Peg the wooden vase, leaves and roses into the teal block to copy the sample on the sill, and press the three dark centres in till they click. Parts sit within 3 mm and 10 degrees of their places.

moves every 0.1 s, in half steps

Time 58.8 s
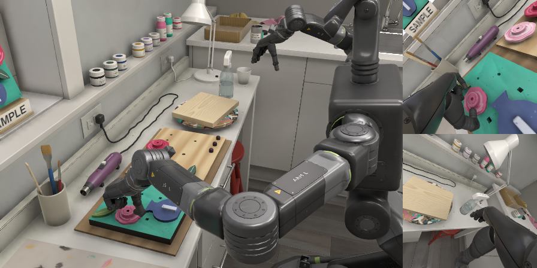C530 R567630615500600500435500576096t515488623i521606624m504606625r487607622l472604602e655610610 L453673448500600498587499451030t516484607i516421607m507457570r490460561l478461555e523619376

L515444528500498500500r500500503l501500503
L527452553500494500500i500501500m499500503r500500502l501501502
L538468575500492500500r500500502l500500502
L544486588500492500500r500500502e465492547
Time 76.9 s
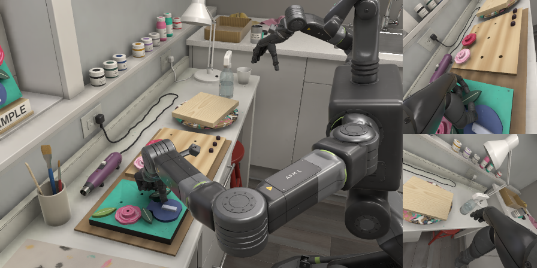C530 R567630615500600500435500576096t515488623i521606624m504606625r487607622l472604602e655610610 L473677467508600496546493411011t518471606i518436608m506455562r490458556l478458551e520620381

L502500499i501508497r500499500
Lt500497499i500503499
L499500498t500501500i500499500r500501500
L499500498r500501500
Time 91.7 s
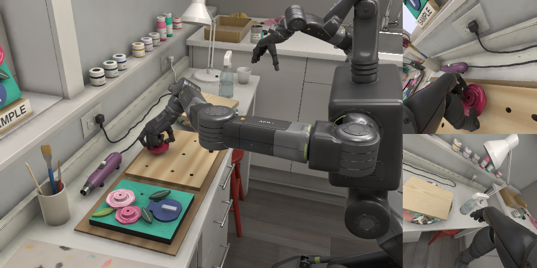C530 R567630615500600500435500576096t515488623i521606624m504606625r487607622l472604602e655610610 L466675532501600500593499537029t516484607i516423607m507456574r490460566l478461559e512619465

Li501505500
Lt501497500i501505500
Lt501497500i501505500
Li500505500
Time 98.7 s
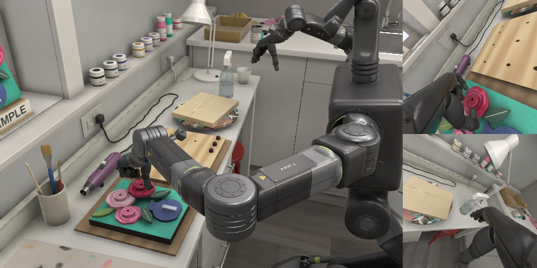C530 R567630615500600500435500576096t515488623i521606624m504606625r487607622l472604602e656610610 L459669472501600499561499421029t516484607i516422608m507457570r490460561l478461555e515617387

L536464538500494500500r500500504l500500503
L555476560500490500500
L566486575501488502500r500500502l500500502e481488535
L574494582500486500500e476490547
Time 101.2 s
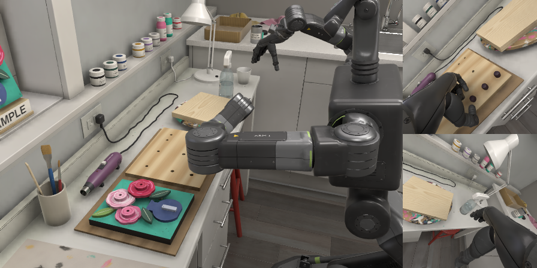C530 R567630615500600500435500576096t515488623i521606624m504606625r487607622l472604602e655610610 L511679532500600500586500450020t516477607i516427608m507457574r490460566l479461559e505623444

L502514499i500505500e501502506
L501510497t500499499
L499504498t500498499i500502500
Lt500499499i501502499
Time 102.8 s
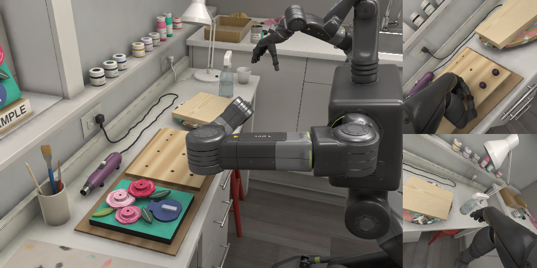C530 R567630615500600500435500576096t515488623i521606624m504606625r487607622l472604602e655610610 L511681532500600500586500450004t518468606i518441608m507457573r490459565l478461558e505623444

Lt501491496i502510495m500500497r500500497l501499498
Lm500500497r500500497l501499498
L501498497m500500497r500500497l500500498
L501492497m500500497r500500497l500500498
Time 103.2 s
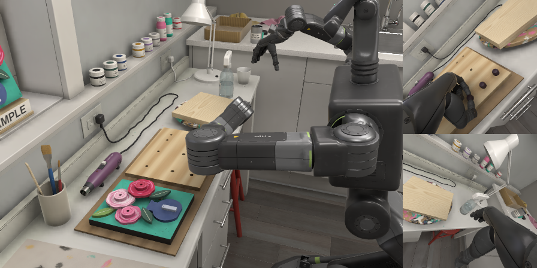C530 R567630615500600500435500576096t515488623i521606624m504606625r487607622l472604602e655610610 L511681532500600500586500450003t518467606i519441608m507457569r490460561l479460555e505623444

L501482497
L501464497m500500497r500499497l500499498
L499446494
L489434481
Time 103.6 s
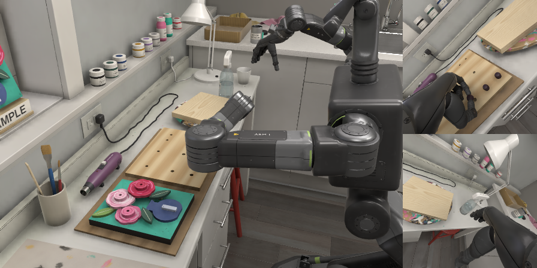C530 R567630615500600500435500576096t515488623i521606624m504606625r487607622l472604602e655610610 L511675531500600500586500449003t518467606i519441608m507457565r490459557l479459552e505620443

L477430465m500499498r499499499l500499499e494458463
L462446443e493464437
L449466425501500502500e495478414
L440486411m500499499r500499499l500500499e500494401
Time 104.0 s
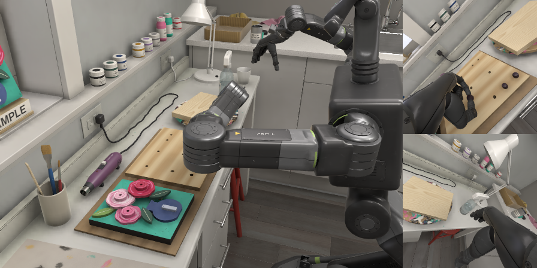C530 R567630615500600500435500576096t515488623i521606624m504606625r487607622l472604602e655610610 L503664521500600500586501450004t518467606i519441608m507456563r490458557l478458551e503614430

L439494409e506498395
L439498407e512500399
L439498407501500502500e519500400
L437498408e525500404
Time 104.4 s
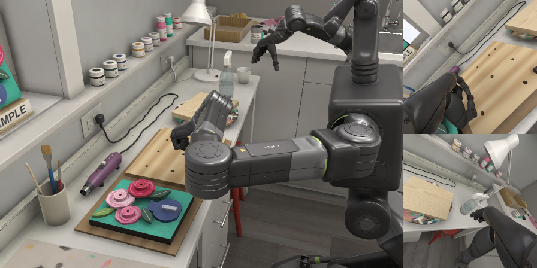C530 R567630615500600500434500576096t515488623i521606624m504606625r487607622l472604602e655610610 L490663501499600501586501450004t518467606i519441608m507455563r490457556l478458551e506613409

L438498410e530500413
L439498409e532502418
L439498409501500502500e536502426
L437498408e537500429
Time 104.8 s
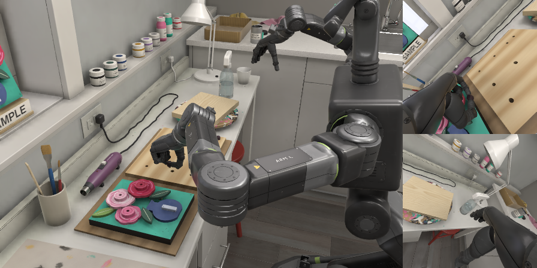C530 R567630615500600500434500576096t515488623i521606624m504606625r487607622l472604602e655610610 L477663483498600501586502449004t518467606i519441608m507455563r490457556l478458551e513614391

L437498408501500502500e537498438
L439500407
L439498409501500502500
L439502409
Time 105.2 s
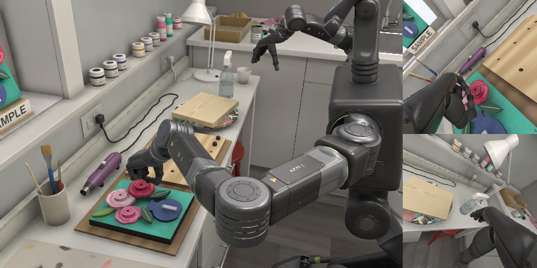C530 R567630615500600500435500576096t515488623i521606624m504606625r487607622l472604602e656610610 L463663463498600502586503449004t518467606i519441608m507455563r490457556l478458551e521614379

L443506416501500502500
L453520434
L469532453
L484532476
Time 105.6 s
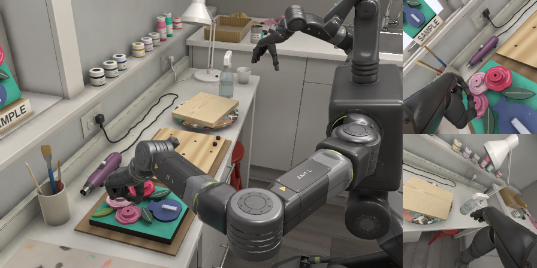C530 R567630615500600500435500576096t515488623i521606624m504606625r487607622l472604602e655610610 L453668449497600502586503449004t518467606i519441608m507455563r490457556l478458551e525616374

L496524491
L502512499
L502506499
hold
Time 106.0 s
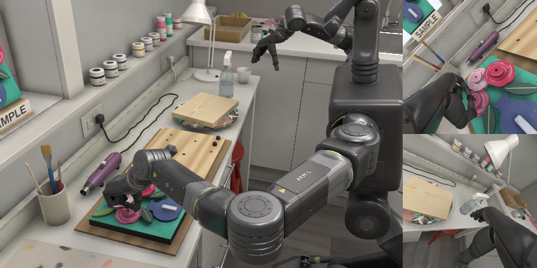C530 R567630615500600500435500576096t515488623i521606624m504606625r487607622l472604602e655610610 L453671448497600502586504449004t518467606i519441608m507455563r490457556l478458551e525617374

hold
hold
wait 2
L501498502
hold
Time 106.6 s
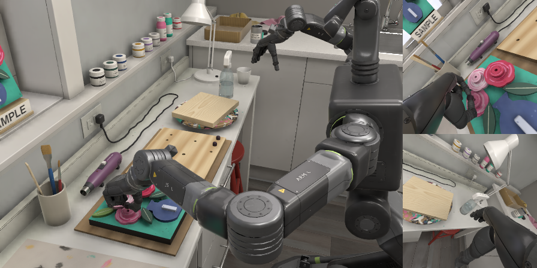C530 R567630615500600500435500576096t515488623i521606624m504606625r487607622l472604602e655610610 L453672448497600502586504449004t518467606i519441608m507455563r490457556l478458551e525617374

hold
L502498499
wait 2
L502500499500500504500
L502504499501500506500e503496496
L501506497
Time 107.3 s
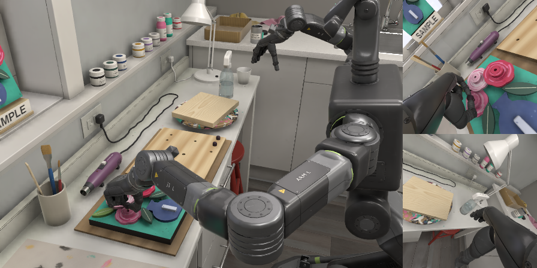C530 R567630615500600500435500576096t515488623i521606624m504606625r487607622l472604602e655610610 L453672449495600502586506449004t518467606i519441608m507455563r490457556l478458551e525617374

L501504497
hold
L502502499
L500502500
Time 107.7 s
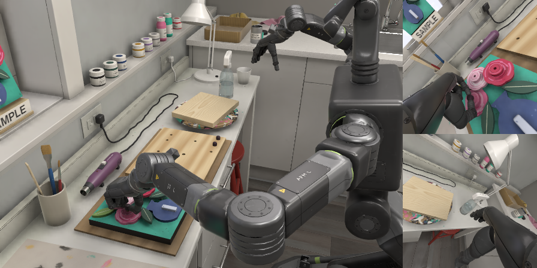C530 R567630615500600500435500576096t515488623i521606624m504606625r487607622l472604602e655610610 L453673448494600502586506449004t518467606i519441608m507455563r490457556l478458551e525617374

L500504500
L500504500
L502504499
hold
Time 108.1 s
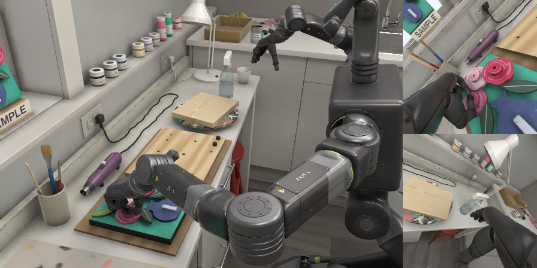C530 R567630615500600500435500576096t515488623i521606624m504606625r487607622l472604602e655610610 L453674448494600502586506449004t518467606i519441608m507455563r490457556l478458551e525617374

hold
hold
L502500499
L502502499
L502504499
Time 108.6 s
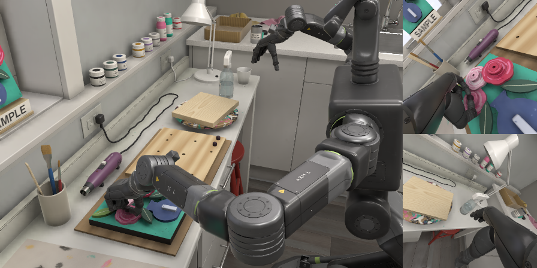C530 R567630615500600500435500576096t515488623i521606624m504606625r487607622l472604602e655610610 L453675448494600502586506449004t518467606i519441608m507455563r490457556l478458551e525617374

L500504500
L500506500
hold
hold
L502500499t501496498i501505497
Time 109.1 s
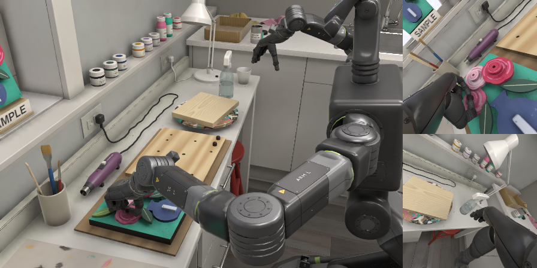C530 R567630615500600500434500576096t515488623i521606624m504606625r487607622l472604602e655610610 L453675448494600502586506449004t518467606i519441608m507455563r490457556l478458551e525617374

L502498499t500500501i500501500
Lt500501500i500499500
Lt500502500i500498500
Lt500503500i500498500
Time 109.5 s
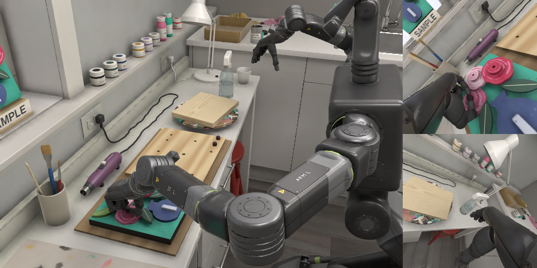C530 R567630615500600500435500576096t515488623i521606624m504606625r487607622l472604602e655610610 L453675448494600502586506449007t518468606i519439608m507455563r490457556l478458551e525617374

L500498500t500503500i500498499
L500494500t499508501i498492499m500501504r500500503l500501503
L500486500t499509502i498493500m500502507r500501504
L502472499t499505500i499495500m500502507r500502507l501502506
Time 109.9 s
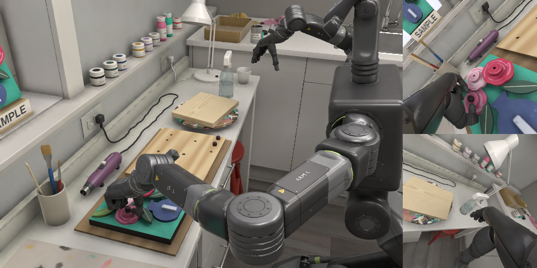C530 R567630615500600500435500576096t515488623i521606624m504606625r487607622l472604602e655610610 L453673449494600502586506449018t517477607i517432608m507457568r490458559l478459553e525617374

L504462503t500499499m500500506l501501503
L515454517m500500505r500500504l500500503
L528454540r500500502l500500502
L543466564r500500502
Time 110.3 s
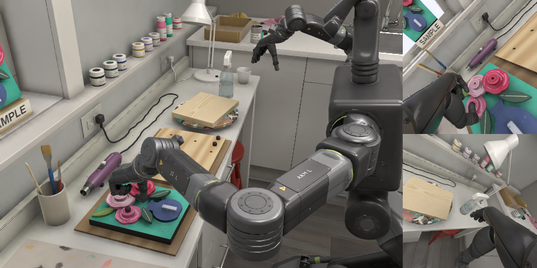C530 R567630615500600500435500576096t515488623i521606624m504606625r487607622l472604602e655610610 L455666453494600502586506449016t517475606i518431608m507457573r490459564l478460557e525615374

L554482581499500498500e471490536
L560490589r500500502l501500501e467492542
L561496591499500498500e464496550
L562500590e461500558
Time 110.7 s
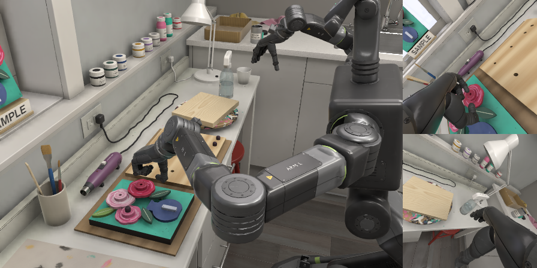C530 R567630615500600500435500576096t515488623i521606624m504606625r487607622l472604602e655610610 L469663473495600502586505449016t517475606i518431608m507457574r490459566l479460559e518614383

L562498590499500498500l500501501e460500565
L560498589e461500572
L561496591501500497500e463498581
L562500590e466500587
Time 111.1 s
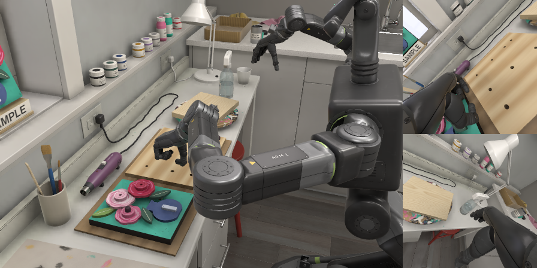C530 R567630615500600500435500576096t515488623i521606624m504606625r487607622l472604602e655610610 L482663493496600501586504450016t517475606i518431608m507457574r490459566l478461560e510614397

L563498592499500498500e469500594
L561498588499500498500e475500596
L562498590499500498500e481500600
L561500588499500498500e487500603
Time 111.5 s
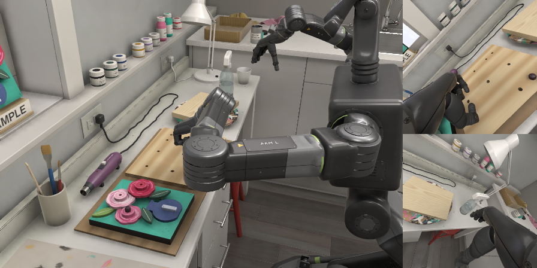C530 R567630615500600500435500576096t515488623i521606624m504606625r487607622l472604602e655610610 L493663510498600500586502450016t517475606i518431608m507457574r490459566l478461560e504614418

L562498590501500497500e494500605
L560498589e500500604
L560498589499500498500e508502607
L557508584e515506601
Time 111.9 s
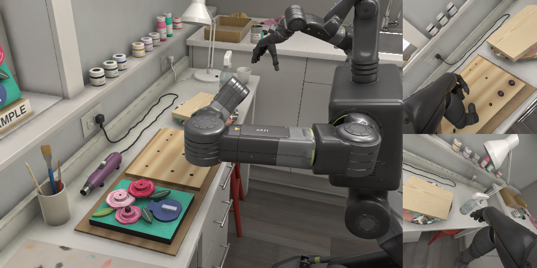C530 R567630615500600500435500576096t515488623i521606624m504606625r487607622l472604602e655610610 L507664532499600500587500450016t517475606i518431608m507457574r490459566l478461560e504614440

L555520578e519512593
L539538555502500499500
L523546531
L512542512
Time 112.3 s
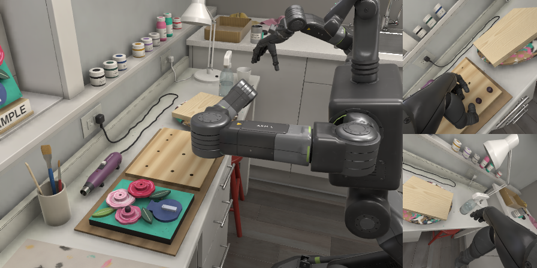C530 R567630615500600500435500576096t515488623i521606624m504606625r487607622l472604602e655610610 L515672542500600500587500450016t517475606i518431608m507457574r490459566l478461560e508618454

L504526503
L501514497
L501506497
hold
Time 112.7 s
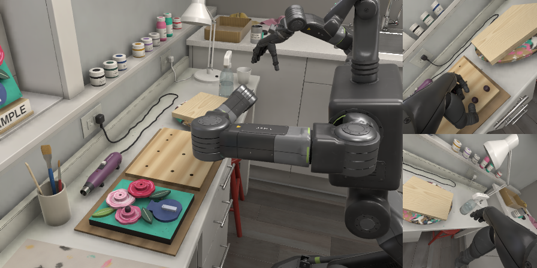C530 R567630615500600500434500576096t515488623i521606624m504606625r487607622l472604602e655610610 L515675543500600500587500450016t517475606i518431608m507457574r490459566l478461560e508621455

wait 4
L500496496
hold
hold
L501498497
hold
L501500497
